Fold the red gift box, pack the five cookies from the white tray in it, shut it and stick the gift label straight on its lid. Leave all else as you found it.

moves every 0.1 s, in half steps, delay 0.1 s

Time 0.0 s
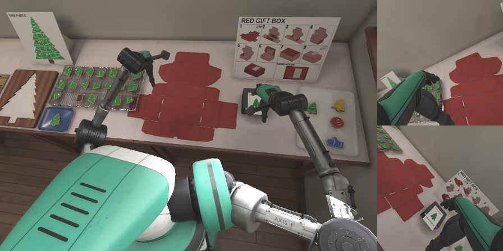C567 R545677341500600500483500598096t515488623i521606624m504606625r487607622l472604602e562618235 L441664379500600500518500402096t515512623i521394624m504394625r487393622l472396602e389665315

hold
B498501495
B492504481
B484507464
R500496492 B477510449
B474513440
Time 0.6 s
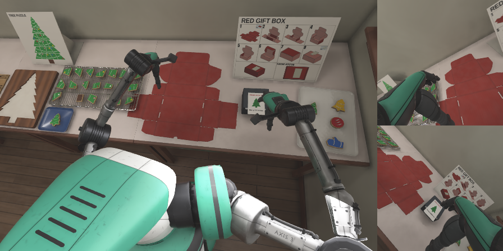C567 R551677330500600499490501599096t515488623i521606624m504606625r487607622l472604602e561618225 L450665376500600499510499401096t515512623i521394624m504394625r487393622l472396602e392665314

B473514436
B474513439
B478511449
B484508464
B492503481
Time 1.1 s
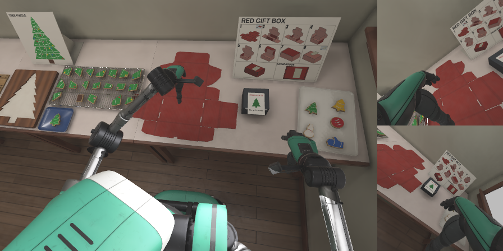C567 R563677290500600500512500599096t515488623i521606624m504606625r487607622l472604602e548618184 L474664357500600500489500401096t515512623i521394624m504394625r487393622l472396602e405665311

hold
hold
hold
hold
hold
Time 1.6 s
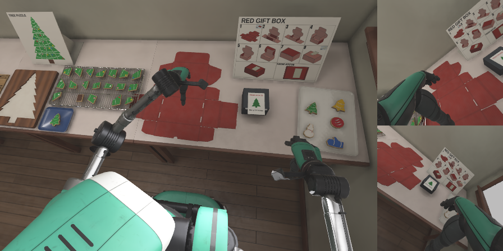C567 R564677289500600500513500599096t515488623i521606624m504606625r487607622l472604602e548618183 L476665357500600500487500401096t515512623i521394624m504394625r487393622l472396602e406665311

hold
hold
hold
hold
L499498498
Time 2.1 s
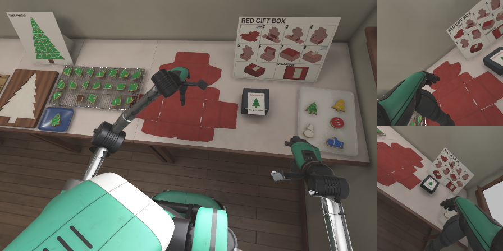C567 R564677289500600500513500599096t515488623i521606624m504606625r487607622l472604602e548618183 L476665357500600500488500401096t515512623i521394624m504394625r487393622l472396602e406665311

E506500
E526501
E556502
E580503
L500500500 E584503
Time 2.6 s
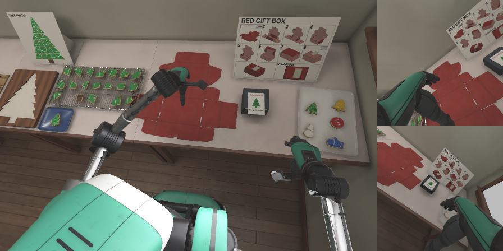C567 R564677289500600500513500599096t515488623i521606624m504606625r487607622l472604602e548618183 L476664357500600500488500401096t515512623i521394624m504394625r487393622l472396602e406665311

E565503
hold
hold
hold
hold
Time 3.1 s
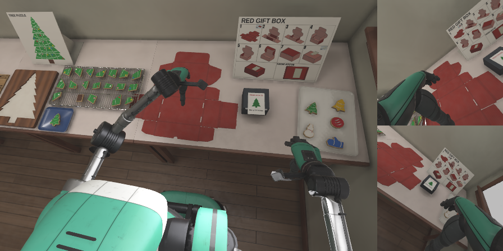C567 R564677289500600500513500599096t515488623i521606624m504606625r487607622l472604602e548618183 L476664357500600500488500401096t515512623i521394624m504394625r487393622l472396602e406665311

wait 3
R498502502
R495512509502496500500
R492528522506488497500
R484546535510482496500
R472566548513474496500e537514536
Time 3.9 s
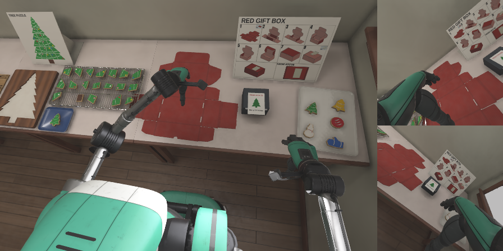C567 R562683294501600504505496600096t515488623i521606624m504606625r487607622l472604602e552619186 L476664357500600500488500401096t515512623i521394624m504394625r487393622l472396602e406665311

R457582554518468497500
R437594556522462498500e548530555
R414600554529458501500
R390600544533458504500
R369594529538458508500
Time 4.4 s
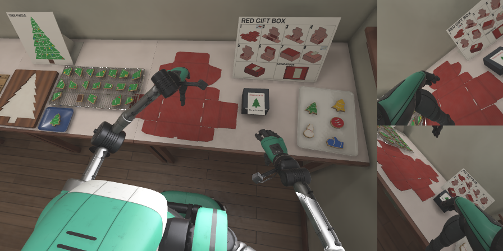C567 R543707309497597525471475593096t515488623i521606624m504606625r487607622l472604602e565629200 L476665357500600500488500401096t515512623i521394624m504394625r487393622l472396602e406665311

R352582512541458513500
R340562493544462519500
R339540475545468525500
R347520462544474529500
R362500453538480530500
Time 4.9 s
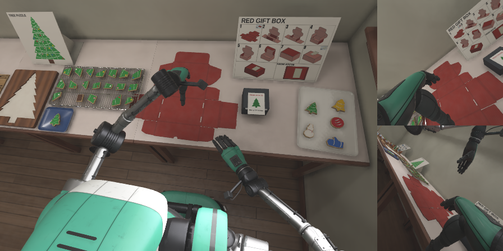C567 R505721308471580552454441566096t515488623i521606624m504606625r487607622l472604602e572644213 L476664357500600500488500401096t515512623i521394624m504394625r487393622l472396602e406665311

R382486450534486531500
R406476451529490529500
R430474459523494524500
R452478470516498520500
R473486482508500513500
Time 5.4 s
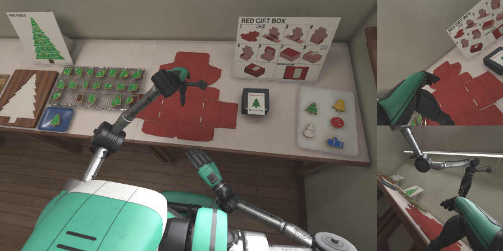C567 R478714296449552568468415541096t515488623i521606624m504606625r487607622l472604602e572663222 L476664357500600500488500401096t515512623i521394624m504394625r487393622l472396602e406665311

R488494492503500506500
hold
hold
R498502500 L493504505500504500500t500499500i500501500m500502500r500502500l500501501
R496504501500498500500 L486512511500510500500t500493501i500507501m500507500r500507500l500505503e472502505
R494508501 L477520520500518500500t500491501i500508501m500512500r500512500l500508504e452502506
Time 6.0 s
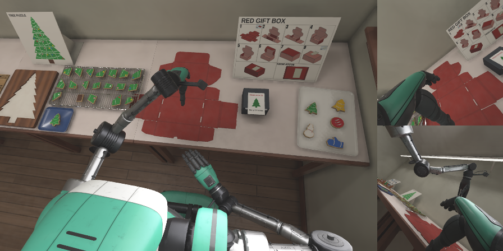C567 R476714295447550569470413540096t515488623i521606624m504606625r487607622l472604602e572665223 L475665357500600500485500401096t515511623i521396625m504395625r487395622l472396603e404665311

R492512501502498502500 L470528526500524500500t500492501i500507501m500505500r500505500e442506506
R492514499 L468534528500528500500t500495500i500505500m500505500r500505500l500502501
R492514499502500502500 L468534526500528500500t500490501i500505501m500502500r500502500l500501501
R490514500502498502500 L472536525500528498500t500499500i500501500r500502500
R490514500 L472540525500528498500
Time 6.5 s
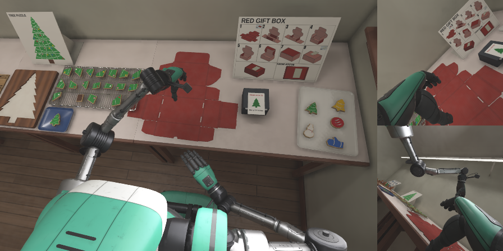C567 R474717296446548569470412538096t515488623i521606624m504606625r487607622l472604602e571670225 L468673364500600500463500407076t515498625i521406626m504405625r488405622l472403606e391670311

R490514502 L474544525500528500500
R492514501502500502500 L476546523500528500500
R490514500502498502500 L477548522500528500500
R492514499502498502500 L477550522500528500500
R492514499 L479552520500528500500
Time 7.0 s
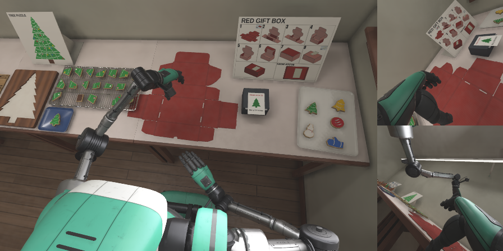C567 R471721296444546569471411536096t515488623i521606624m504606625r487607622l472604602e570675227 L461686370499600500440500420080t515501624i521405626m504405625r488405622l472406607e383676309

R492514501502498502500 L481552520500528498500
R490514500 L483554517500526498500
R490514500 L484554513500526500500
R492514499500500502500 L485554509500528500500
R492512499502498502500 L485554509500528500500
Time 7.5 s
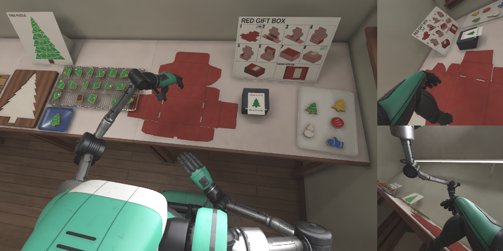C567 R469725296443545569471411534096t515488623i521606624m504606625r487607622l472604602e568679228 L457698375500600500423500436080t515501624i521405626m504405625r488405622l472406607e381681307

R492514499502498502500 L487556508502526500500
R492514501502498502500 L489560508502526500500
R492514501 L489566506500524500500
R492514499502498502500 L493566505500522500500
R492514499 L492570503500522500500
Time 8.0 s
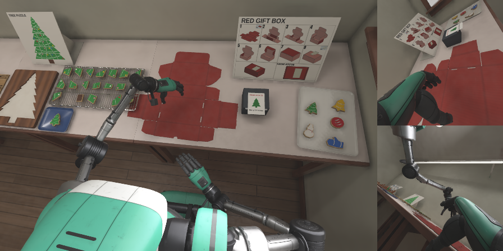C567 R467728296441542569472409532096t515488623i521606624m504606625r487607622l472604602e566684230 L453716377500600500409500458080t515501624i521405626m504405625r488405622l472406607e381686305

R492512499 L494568503500522500500
R494510501500500502500 L494556501500518500500
R496506501 L496536501500512500500
L498516500
L500504500
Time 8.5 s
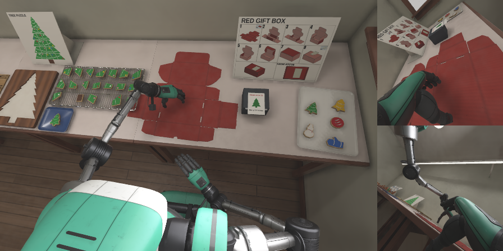C567 R465731296440541569474409531096t515488623i521606624m504606625r487607622l472604602e565686231 L452730378500600500404500473080t515501624i521405626m504405625r488405622l472406607e384688304

hold
R500500500
hold
L500500500
L500502500
L500504500
L500504498
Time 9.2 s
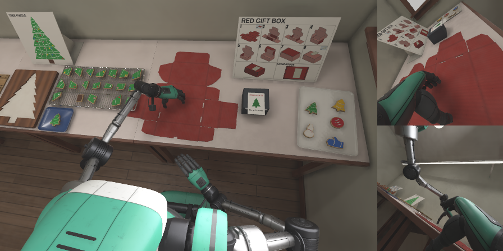C567 R465731296440541569473409531096t515488623i521606624m504606625r487607622l472604602e565686231 L452731378500600500404500473080t515501624i521405626m504405625r488405622l472406607e384688304

L500506498e496498501
L500506500
L500506502
L502506500
L500506500
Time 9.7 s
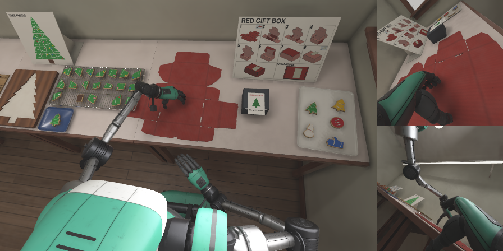C567 R465731296440541569473409531096t515488623i521606624m504606625r487607622l472604602e565686231 L452733378500600500404500473080t515501624i521405626m504405625r488405622l472406607e384688304

L500506500
L500506500
L500504500
L500504500
L500506500
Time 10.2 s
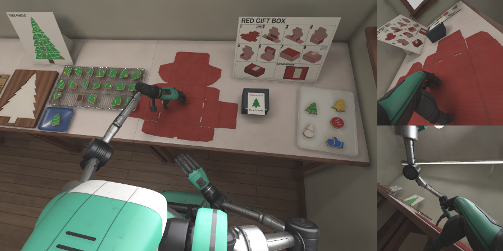C567 R465731296440541569473409531096t515488623i521606624m504606625r487607622l472604602e565686231 L452734378500600500404500473080t515501624i521405626m504405625r488405622l472406607e384688304

L500508498
L500508498
L500500500
L500498500
hold
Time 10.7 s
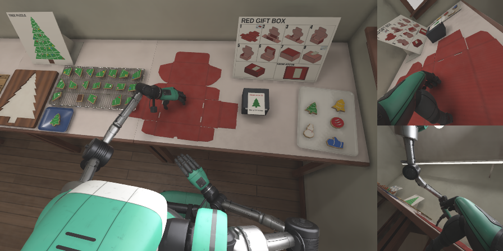C567 R465731296440541569473409531096t515488623i521606624m504606625r487607622l472604602e565686231 L453735378500600500404500473080t515501624i521405626m504406625r488405622l472406607e384689303

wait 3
L500500498
L500504498
L498506500
L498508500
L500510500
hold
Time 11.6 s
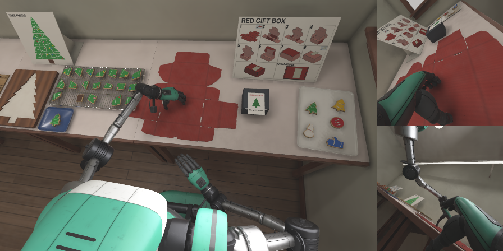C567 R465731296440541569473409531096t515488623i521606624m504606625r487607622l472604602e565686231 L453735378500600500404500473080t515501624i521405626m504406625r488405622l472406607e384689303

L498508498
L497508494
L496510489m500500501
L495510483
L496510474
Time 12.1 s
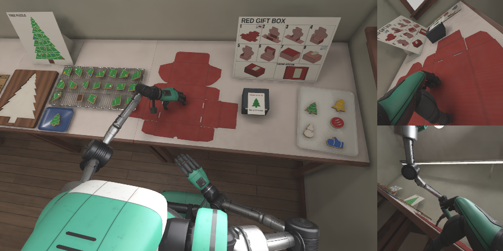C567 R465731296440541569473409531096t515488623i521606624m504606625r487607622l472604602e565686231 L452735377501600501404501473080t514501624i521405626m503404625r488405622l472406607e383690303

L495510472m501502501
L495510472
L495510472m502503501
L493510473m502504501
L494510477
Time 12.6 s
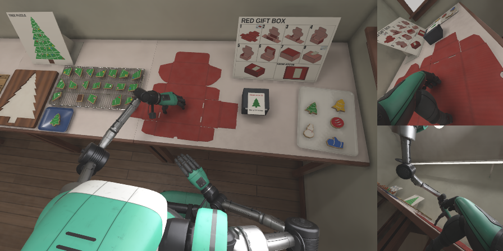C567 R465731296440541569473409531096t515488623i521606624m504606625r487607622l472604602e565686231 L451735370501600501404501472081t514501624i521405626m503403625r488405622l472406607e377693299

L495510485m502505501
L496510490t501496500i500501500m501502500
Lt501491501i500504500
Lt501487501i500506501m501504500
Lt501490501i500504500
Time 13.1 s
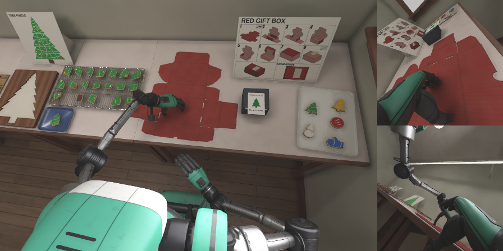C567 R465731296440541569473409531096t515488623i521606624m504606625r487607622l472604602e565686231 L451735368500600501404500473077t514498625i521408626m504403625r488405622l472406607e375694299

Lt501496500i500501500m500503500
L502506498t501499500
L500502498t501501500i500499500
L500498498t501502500i500498500
L500494498
Lt500504500i500497500m500500501
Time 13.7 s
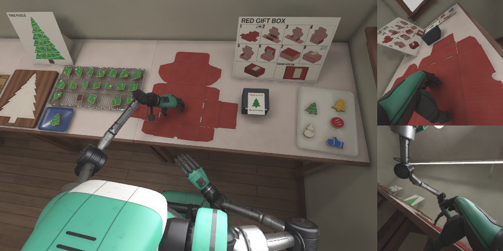C567 R465731296440541569473409531096t515488623i521606624m504606625r487607622l472604602e565686231 L451735368500600500404500473074t515497625i521408626m504406625r488405622l472406607e375694299

hold
L500500500
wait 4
Lt500501499i500499499
Lt500508499i500491497m500495499r500499500
Lt499520495i500478491m500484494r500490497l500494497
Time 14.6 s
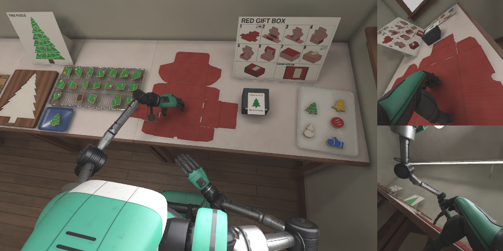C567 R465731296440541569473409531096t515488623i521606624m504606625r487607622l472604602e565686231 L451734368500600500404500473083t515503624i521403625m504405626r488405622l472406607e375694299

Lt499528488i500471485m500476490r500480493l499485492
Lt500526485m500471485r500470486l498477485
Lt499516487i500485489l497475479
Lt501507493i500493495m500489492
Lt501503496r500494495
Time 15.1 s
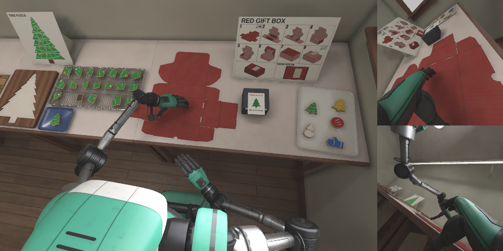C567 R465731296440541569473409531096t515488623i521606624m504606625r487607622l472604602e565686231 L451734368500600500404500473096t514535608i521371607m504371609r487373608l470378587e375694299

Ll500497496
L500502502
L503504506500504500500r500499499l500499499
L508504511500508500500
L514506520500512500500
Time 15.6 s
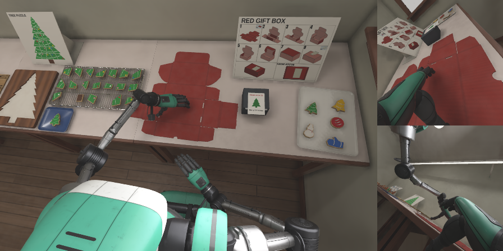C567 R465731296440541569473409531096t515488623i521606624m504606625r487607622l472604602e565686231 L451735368500600500403500475096t515537606i521370607m504370608r487370604l469374583e376694299

L517510527500516500500
L518512531500516500500
L515512530500514500500
L510508523502512500500
L507504515502508500500
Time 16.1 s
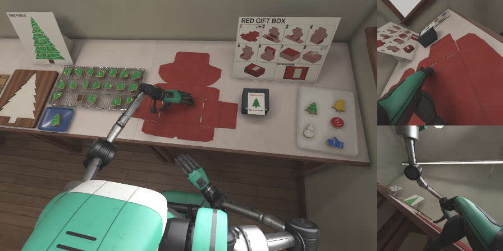C567 R465731296440541569473409531096t515488623i521606624m504606625r487607622l472604602e565686231 L456738376500600500401500489096t515537606i521370607m504370608r487369604l469375583e390687305

hold
hold
hold
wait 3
L502502498
L502506498
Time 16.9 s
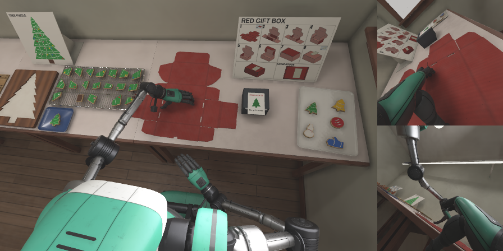C567 R465731296440541569473409531096t515488623i521606624m504606625r487607622l472604602e565686231 L456738377500600500400500490096t515537606i521370607m504370608r487369604l469375583e391686305

L500506500
L500506500
L500504500
L500506498
L500506498m501500501
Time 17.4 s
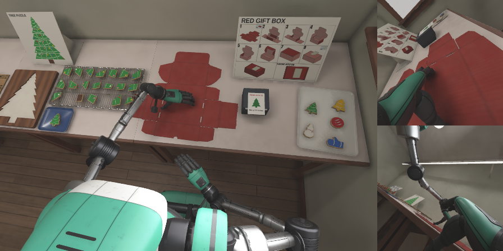C567 R465731296440541569473409531096t515488623i521606624m504606625r487607622l472604602e565686231 L456739377500600500400500490096t515537606i521370607m504370607r487369604l469375583e392687305

L500500500m501500501
hold
hold
hold
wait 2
Lm500501501
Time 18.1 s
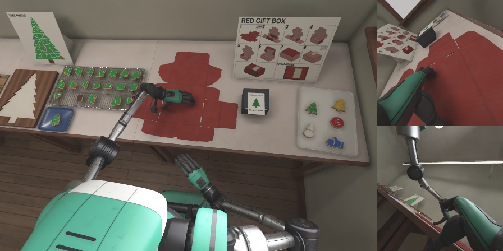C567 R465731296440541569473409531096t515488623i521606624m504606625r487607622l472604602e565686231 L456739377500600500400500490096t515537606i521370607m504369608r487369604l469375583e392687305

L502502498
L502504498
L500506500
Lm501501501
hold
L500506498
L499506496
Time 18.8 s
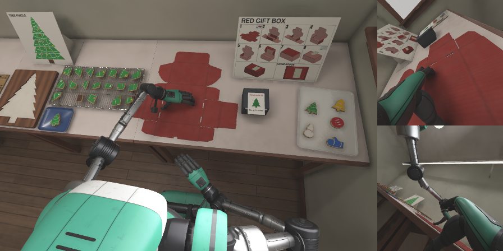C567 R465731296440541569473409531096t515488623i521606624m504606625r487607622l472604602e565686231 L456740377501600501401501490096t515537606i521370607m504369608r487369604l469375583e391687305

L499506492t500499501m501501502
L498506486
L497508482
L497508480m502503502
L496508478t502500500m502504502
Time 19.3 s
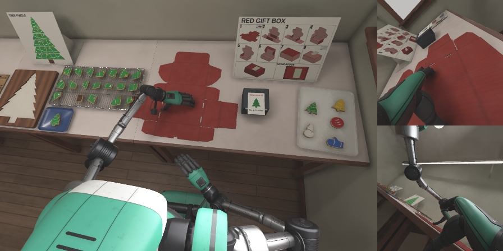C567 R465731296440541569473409531096t515488623i521606624m504606625r487607622l472604602e565686231 L456740374501600501401501490096t514536606i521370607m503367608r487369604l469375583e388689303

L494508479m502505502
L494508479
L495508483t502499501m502505503
L496508487t503499501m502505503
Lm502506503
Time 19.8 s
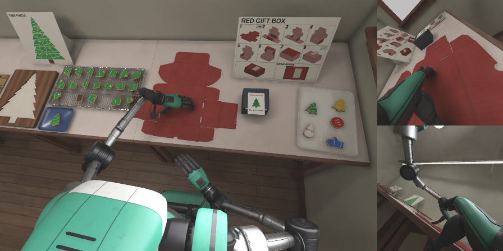C567 R465731296440541569473409531096t515488623i521606624m504606625r487607622l472604602e565686231 L455740370501600501401501490096t515537606i521370607m504368607r487369604l469375583e384692301

hold
hold
L498500498m501506504
L498492498
L502488500498500500500
L507488503499500496500t499500500
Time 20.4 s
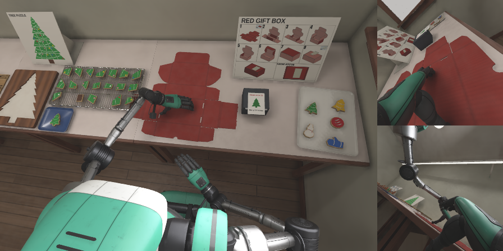C567 R465731296440541569473409531096t515488623i521606624m504606625r487607622l472604602e565686231 L455738369500600500400500490096t517536607i521370607m505373611r487369604l469375583e384692301

L516488507501500494500m499498499
L524492510501500494500m499496497
L533492513501500494500t499501499
L539494515501500494500
L552496517501500494500
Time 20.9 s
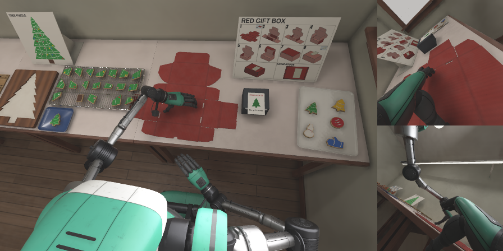C567 R465731296440541569473409531096t515488623i521606624m504606625r487607622l472604602e565686231 L462736372506600500401506490096t515536606i521370607m504370608r487369604l469375583e390690303

L560496520501500494500
L565496523501500494500
L567496525501500494500
L558498520501500494500
L534498510502500498500e587416501
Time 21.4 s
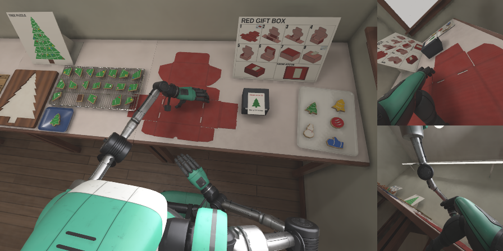C567 R465731296440541569473409531096t515488623i521606624m504606625r487607622l472604602e565686231 L479736378512599500401512491096t515537606i521370607m504370608r487369604l469375583e412676306

L513500502
hold
hold
hold
hold
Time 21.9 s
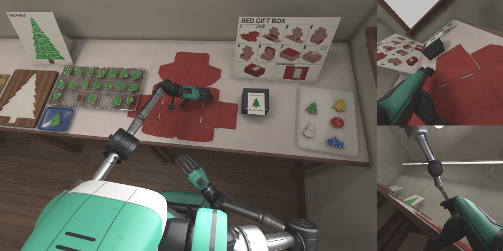C567 R465731296440541569473409531096t515488623i521606624m504606625r487607622l472604602e565686231 L481736378512599500401512491096t515537606i521370607m504370608r487369604l469375583e418670306

hold
L498500500
L498502500
L500504500e494510501
L500504500
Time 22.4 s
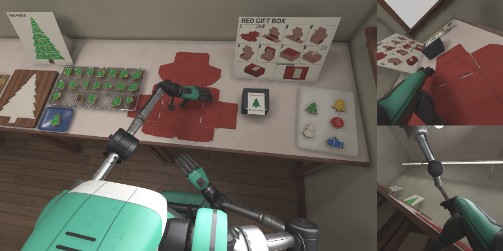C567 R465731296440541569473409531096t515488623i521606624m504606625r487607622l472604602e565686231 L481736378512599501401512490096t515537606i521370607m504370608r487369604l469375583e417671306

Le500500500
L500500498e508490499
L500502498
L502502498e508494499
hold
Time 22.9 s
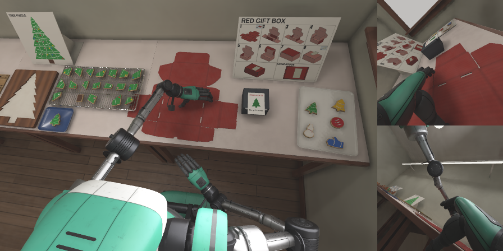C567 R465731296440541569474409531096t515488623i521606624m504606625r487607622l472604602e565686231 L480737378512599501401512490096t515537606i521370607m504370608r487369604l469375583e418670305

hold
hold
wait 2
L500502498
L500506498
L500506498
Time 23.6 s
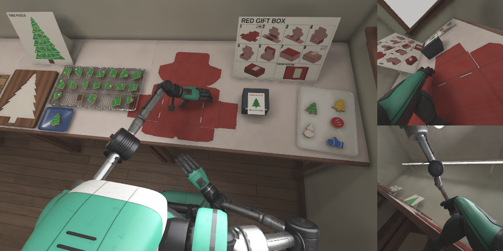C567 R465731296440541569473409531096t515488623i521606624m504606625r487607622l472604602e565686231 L481737378512599500401512490096t515537606i521370607m504370608r487369604l469375583e419670305

L500506498t500499501
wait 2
Lt501499501
L498506498
L497506496
L499506492
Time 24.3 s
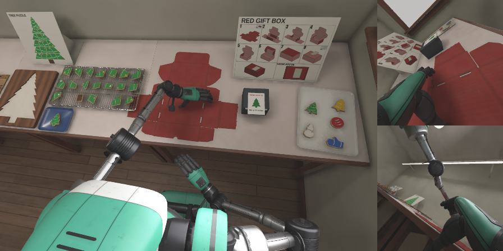C567 R465731296440541569473409531096t515488623i521606624m504606625r487607622l472604602e565686231 L480738378511599501401511491096t514537606i521370607m504370608r487369604l469375583e421668305

L499506492t502499502
L498506490
Re502506500 L498508488t504499501e500500500
Re504504499 L498508486t506499501e498504500
Re506508501 L496508487e498508502
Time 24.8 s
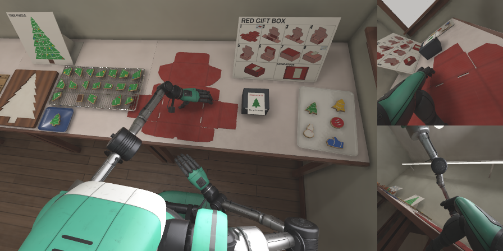C567 R465731296440541569474409531096t515488623i521606624m504606625r487607622l472604602e564686231 L480738375511599500401511491096t512537606i521370607m504370608r487369604l469375583e422665304

Re506506501 L495508485t506499501e500506500
Re506504501 L495506483e498506500
Re506504501 L494506479t505499502e498506500
Re506506501 L496506474t505498502e498506500
Re506506501 Le498506500
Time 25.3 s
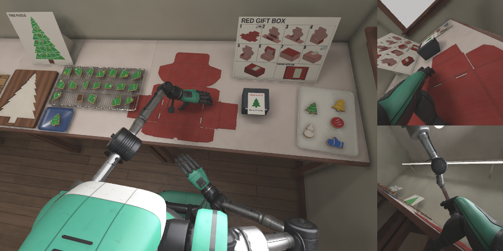C567 R465731296440541569474409531096t515488623i521606624m504606625r487607622l472604602e564686231 L480738373510599497401510494096t514537606i521370607m504370608r487369604l469375583e422665304

Re506506501 Le498506500
Re507506503 Le498506500
Re507506503 Le498506500
Re506506501 Le498506500
Re506506501 Lt504497503e498506500
Re506506501 Le498506500
Re506506501 Le498506500
Re506506501 Le498506500
Re506506501 L495502485
Re507506503 L496492487
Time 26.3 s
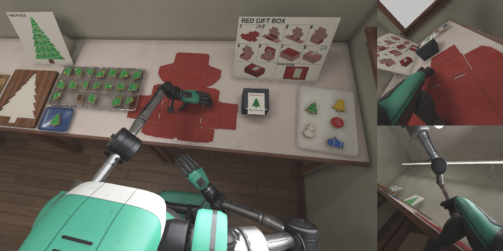C567 R465731296440541569474409531096t515488623i521606624m504606625r487607622l472604602e564686231 L480738373510599497401509494096t515537606i521370607m504370608r487369604l469375583e422665304

Re507504503 L494478487
Re506504501 L494464489
Re506506501 L488452490511488496500t501498501
Re506506501 L476444490512482498500t500498501
Re506506501 L458438491514478500500t499498501
Re506506501 L432432492514472502500t499499501
Re506506501 L404428494516468501500t498499501
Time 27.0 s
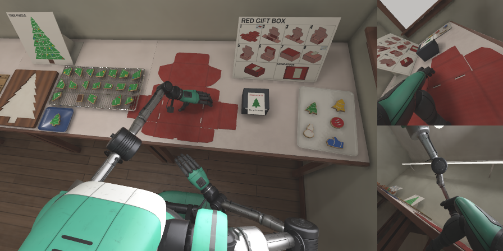C567 R465731296440541569473409531096t515488623i521606624m504606625r487607622l472604602e564686231 L480738373511599495401510494096t518535607i521370607m504370608r487369604l469375583e422665304

Re506506501 L376428497519462503500
Re506506501 L348428500519458505500t498499501
Re507506503 L339436498521456506500t498501499
Re507506503 L331442495522454508500
Re506506501 L344452489528456509500
